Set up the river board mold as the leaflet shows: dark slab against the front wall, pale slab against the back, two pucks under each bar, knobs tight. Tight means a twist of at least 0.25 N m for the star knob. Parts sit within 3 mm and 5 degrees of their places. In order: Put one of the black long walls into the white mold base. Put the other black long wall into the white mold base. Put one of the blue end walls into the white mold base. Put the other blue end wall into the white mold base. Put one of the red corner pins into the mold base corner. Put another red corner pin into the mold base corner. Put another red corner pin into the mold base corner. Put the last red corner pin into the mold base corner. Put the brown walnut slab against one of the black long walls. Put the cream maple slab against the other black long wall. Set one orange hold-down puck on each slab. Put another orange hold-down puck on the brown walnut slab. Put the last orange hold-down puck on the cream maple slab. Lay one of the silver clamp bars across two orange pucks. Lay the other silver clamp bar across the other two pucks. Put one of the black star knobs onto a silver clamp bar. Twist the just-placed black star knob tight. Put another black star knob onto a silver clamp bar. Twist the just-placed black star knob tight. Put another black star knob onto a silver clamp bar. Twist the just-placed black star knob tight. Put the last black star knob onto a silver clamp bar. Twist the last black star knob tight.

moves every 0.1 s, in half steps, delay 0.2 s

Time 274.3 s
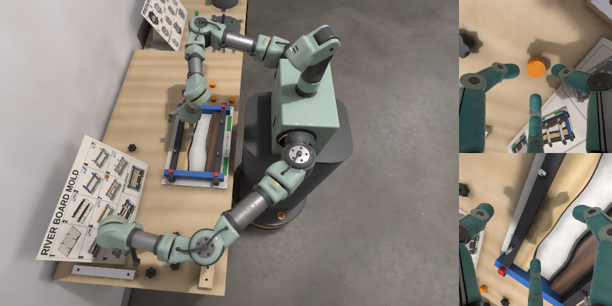C564 R451712390464593506592536484104t500438648i551529648m449529648e473649455 L415732272500600500443500418047t500532647i527484647m473484647e486671263

R578502587498496483500t500506500i495497500m505497500
R580502588498496483500t500498500i500500499m499501499
R578500587499496481500t500502499
R580496588499496481500t500502499i495498499m505497499
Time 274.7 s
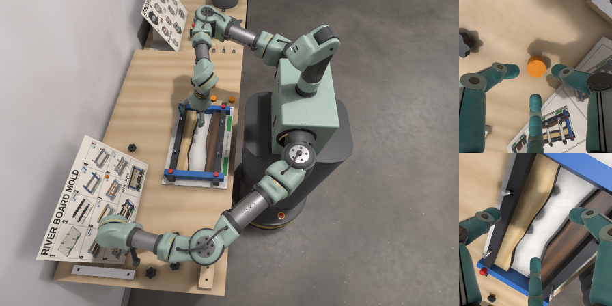C564 R461711402471596504595529486095t500444647i548527647m453527647e478649470 L415731272500600500443500418047t500532647i527484647m473484647e486671263

R580496588499496481500t500516499i480489497m521488497
R580498588498496483500t500506500i496498500m504497500
R579500590498496483500t500505500i498499500m501499500
R578500591498498483500t500506499i492495499m508496499
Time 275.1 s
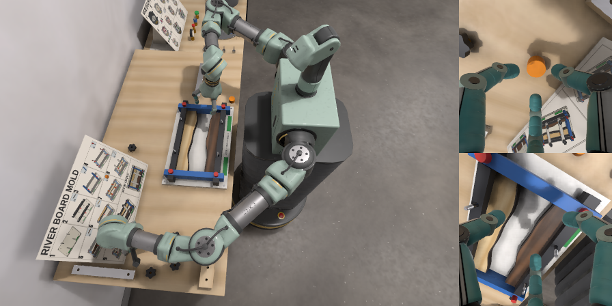C564 R476711418482598502598518488070t500453646i536521646m465520646e487650485 L415731272500600500443500418047t500532647i527484647m473484647e486671263

R564500579499498484500t500518496i476486493m524486493
R542500554t500504501i498499501m501499501
Rt500498502i507504502m493504502
hold
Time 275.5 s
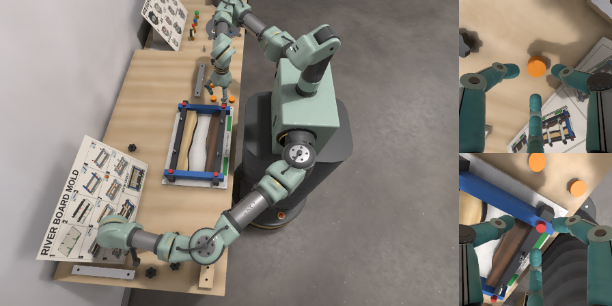C564 R487712431490600501599510489052t500462645i528516644m473516644e500652500 L415731272500600500443500418047t500532647i527484647m473484647e486671263

hold
hold
hold
hold
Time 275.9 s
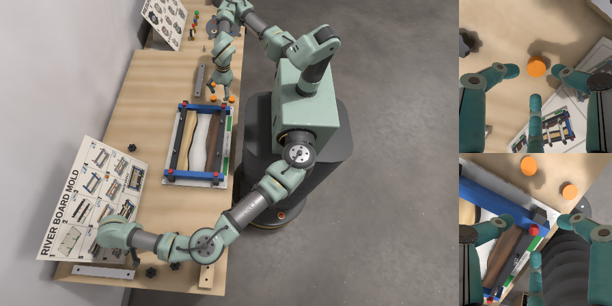C564 R489712434493600501599507490063t500460647i534520646m466519646e503653503 L415732272500600500443500418047t500532647i527484647m473484647e486671263

hold
R504500505499500497500t500501500
R507506508i499500500
R514512516499498493500m501500500
R517518523499498488500t500501500i500499500m500500501
R523524530498498483500t500505499i495497499m505497499
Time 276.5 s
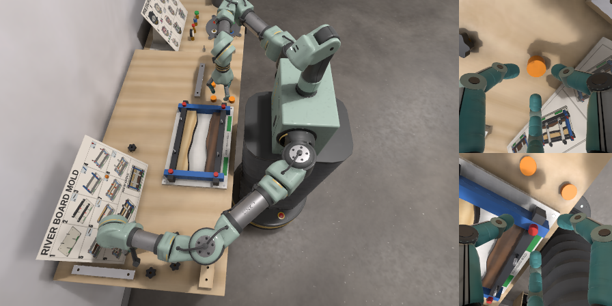C564 R489712434494600501599506489063t500461647i534520646m466520646e504653503 L415731272500600500443500418047t500532647i527484647m473484647e486671263

R523530537497498480500t500502500i498499500m502499500 L504498502
R529536543497498476500t500506499i493496499m507496499 L504502502
R529542547498496474500t500501500i500500501m500500501 L504506502
R528548545499496477500t500499500 L502510501
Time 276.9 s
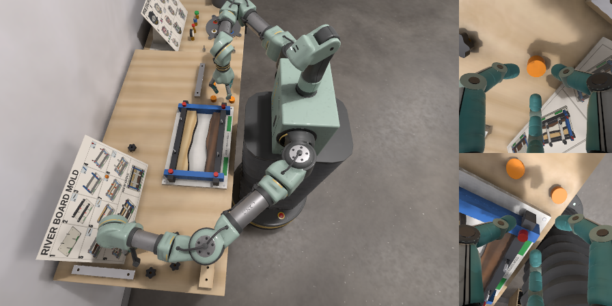C564 R492716438502600500600498491056t500464646i531518646m469518646e508656507 L415731272500600500443500418047t500532647i527484647m473484647e486671263

R523554537499498484500 L502516501
R518560525e519526515 L502520501
R514564516501500503500 L502524501
R513564509501500507500 L501524503
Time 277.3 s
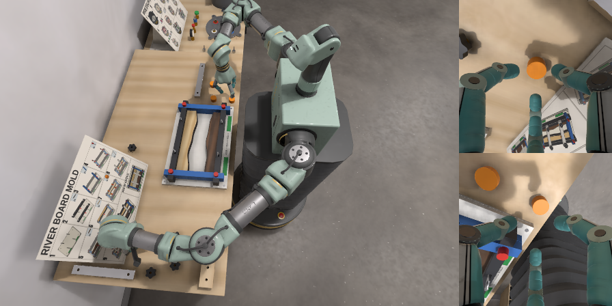C564 R497724446515599499599485493055t500464646i531518647m469518647e515660511 L415733272500600500443500418047t500532647i527484647m473484647e486672263

R514562508 L502526501
R513554505501500507500 L502522501
R512544504 L501520498
R509530500 L503514499
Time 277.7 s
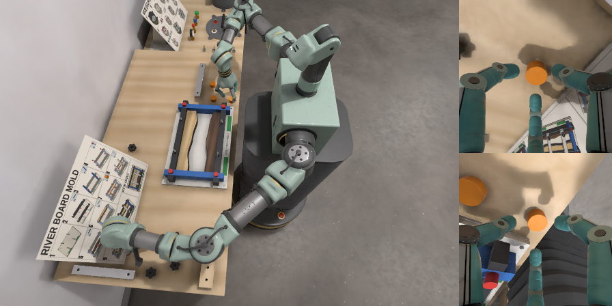C564 R499735448514599499599486493056t500464646i531518647m469518647e517665513 L415738272500600500443500418047t500532647i527484647m473484647e486674264

R506520501500500504500 L504510500
L504504500
hold
L502498501
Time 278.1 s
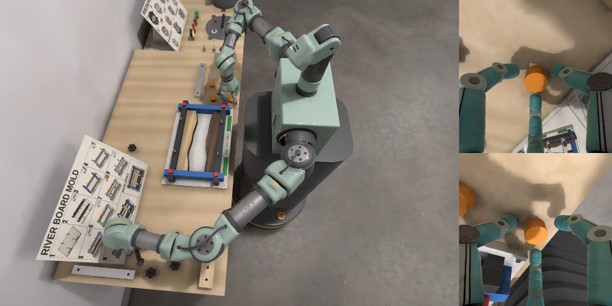C564 R500741448512599499599488493056t500464646i531518647m469518647e518669513 L415741272500600500443500418047t500532647i527484647m473484647e486676264

R502498501500500500500
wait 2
Rt500504501i495497500m505497500 L502498501t500499500i498501500m502501500
R503500499t500504501 L503500499t500492497i490506496m510506496
Rt500505500i495497500m505497500 Lt500497500i497502500m503502500
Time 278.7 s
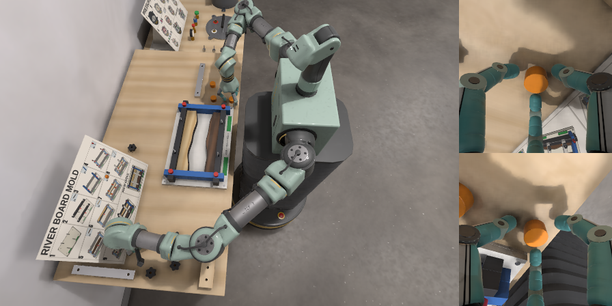C564 R500742448511599499599489493056t500464646i531518647m469518647e519669513 L415742272500600500443500418047t500532647i527484647m473484647e486676264

Rt500506500i495497500m505497500 L503500499t500497501i497502501m503502501
Rt500506500i495497500m505497500 Lt500498502i499501502m501501502
Rt500506500i495497500m505497500 L502498501t500496500i496502500m504502500
Rt500506500i495497500m505497500 Lt500494500i495503500m505503500
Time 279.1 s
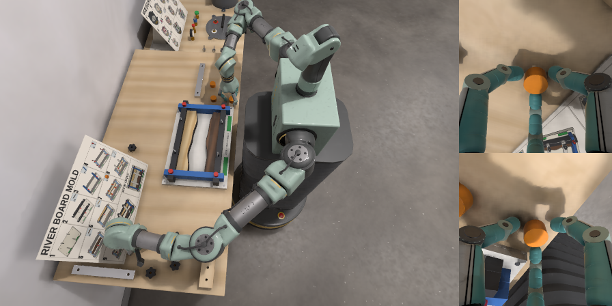C564 R501742448511599499599489493043t500470647i525515647m475515647e518669513 L415742272500600500443500418037t500527646i523487646m477487646e486676264

Rt500506500i495497500m505497500 Lt500494500i495503500m505503500
Rt500506500i495497500m505497500 Lt500498499i497502499m503502499
Rt500507497i492495496m508495496 Lt500486493i481511489m519510489
Rt500518491i477487486m523487486 Lt500474485i468518477m531518477
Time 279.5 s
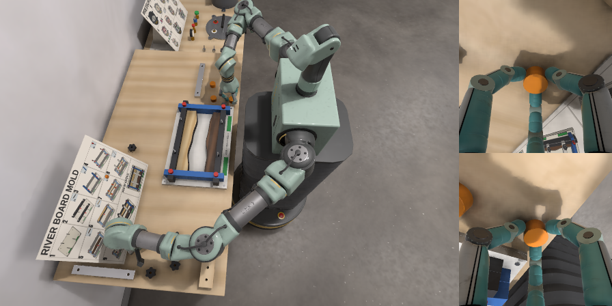C564 R501742448511599499599489493030t500477647i520512647m480512647e518669513 L415742272500600500443500418029t500523647i520489647m481489647e485676265

Rt500529482i465480473m535480472 Lt500469481i463521469m537521470
Rt500532480i463478469m537478469 Lm536520471
Lt500471482i464521470
Rt500530481
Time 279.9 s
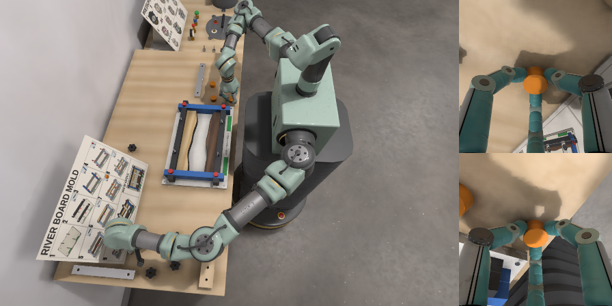C564 R500742448511599499599489493025t500479646i518511646m482511646e518669513 L415742272500600500443500418025t500521646i518489646m482490646e485676265

hold
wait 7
R501498498
hold
hold
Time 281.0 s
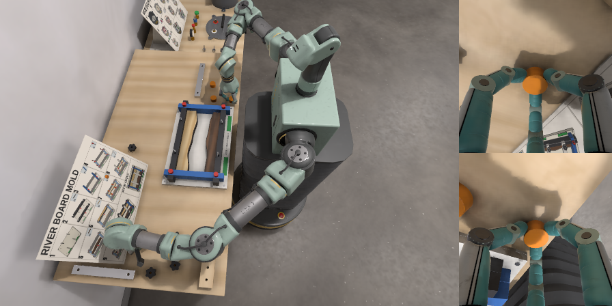C564 R501742448511599499599489493025t500480646i518511646m483511646e518669513 L415742272500600500443500418025t500520645i518489646m482490646e485676265

hold
R502492501 L504492500
R501486503 L504484500
R499476502499500497500 L505472503
R497466501 L504460505
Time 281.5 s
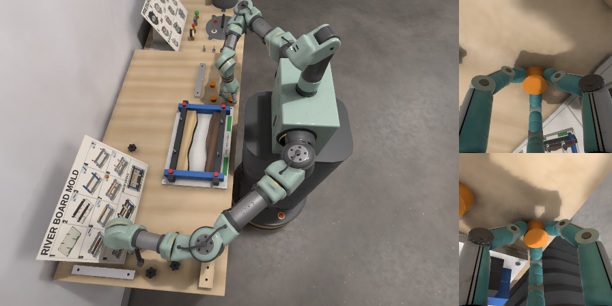C564 R500742448511599499599489493025t500480646i518511646m483511646e518670513 L415742272500600500443500418025t500520645i518489646m482490646e485676265

R496452500500500496500 L503446506
R496440500501500494500 L503436504
R493428501499500493500 L503422504t500472483i464522470m537519471
R495422502500500491500 L503412506
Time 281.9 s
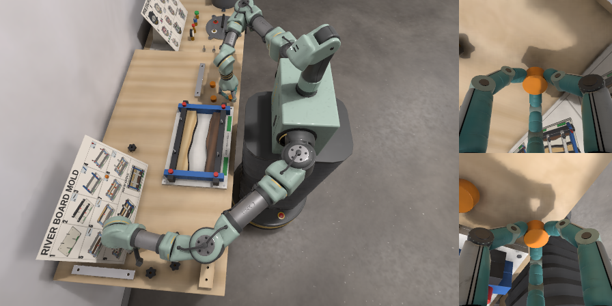C564 R500739448512599499599488493025t500480646i518511646m483511646e518667513 L415738272500600500443500418025t500520645i518489646m482490646e486674264

R493420501498500490500 L507408517
R492424494500500491500e480456487 L512412533
R485436481 L521432559
R482448466 L529454581
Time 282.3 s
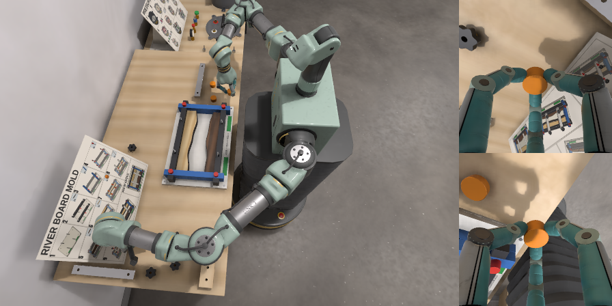C564 R499726448517599499598483493025t500480646i518511646m483511646e517661513 L415724273500600500443500418025t500520645i518489646m483490646e486666263

R476466447500500500500 L535478600
R474478434499500502500 L539490609
R474488425500500504500 L540494612501498498500
R474494421 L543496611
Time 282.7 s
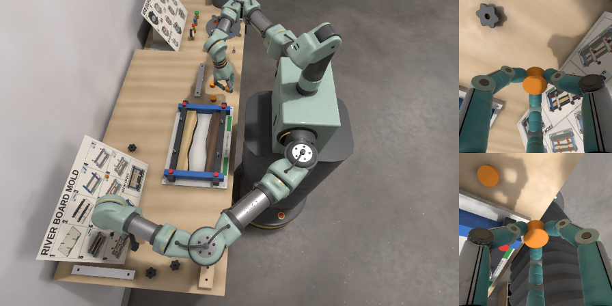C564 R495716444519598499598481493025t500480646i518511646m483511646e511656509 L419715285500600500443500418025t500520645i518489646m483490646e486662262

R472498420500500504500 L546496610
R469498418499500506500 L549496612
R469498418499500506500 L546496615
R472498417499500506500 L544494618
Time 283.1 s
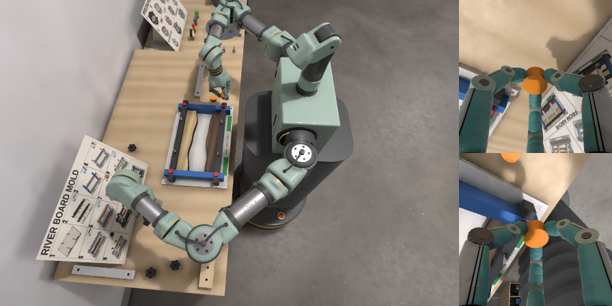C564 R491715431517599499598483493025t500480646i518511646m483511646e498655499 L425715303500600500444500417025t500520645i518489646m483490646e484663264

R472498417500500504500 L541494619
R471496419500500504500 L540494621e458516562
R473502427499500506500 L542494617
R476510438499500506500 L543492616
